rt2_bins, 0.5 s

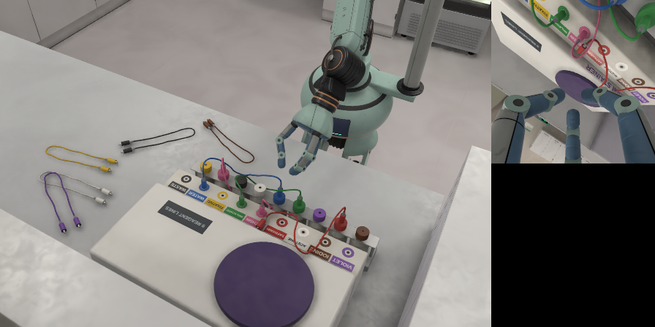R 644 103 266, 72 -11 -69, -3 98 -18, 24, tips 0 -20 147, 17 10 146, -18 10 147. Base. Camera 1360 392 1027, -62 -35 -70, -50 86 1

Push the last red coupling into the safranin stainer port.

0 139 120 126 84 136 177 212 128 128 128 128 128 128 128 128 128 128 128 128
